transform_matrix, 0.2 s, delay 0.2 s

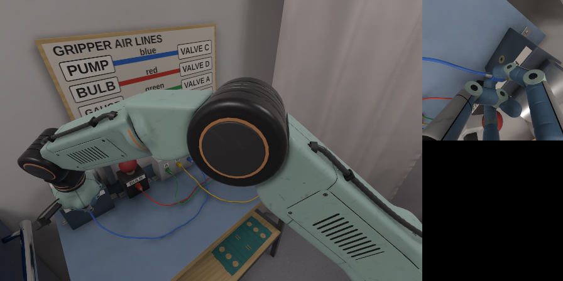R 643 190 116, 37 -8 -92, 90 -19 38, 19, tips 0 28 101, 12 2 142, -12 1 142. Base. Camera 142 269 564, 51 -66 -55, -80 -60 -3
matrix: 0.212 0.903 0.373 0.643 0.977 -0.195 -0.084 0.190 -0.003 0.383 -0.924 0.116; gripper: 0.019; thumb: 0.000 0.028 0.101; index: 0.012 0.002 0.142; middle: -0.012 0.001 0.142
base: 0.000 0.000 0.000

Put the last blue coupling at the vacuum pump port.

matrix: 0.212 0.900 0.380 0.642 0.977 -0.193 -0.088 0.190 -0.006 0.390 -0.921 0.110; gripper: 0.004; index: -0.007 0.001 0.132; middle: 0.007 -0.001 0.132
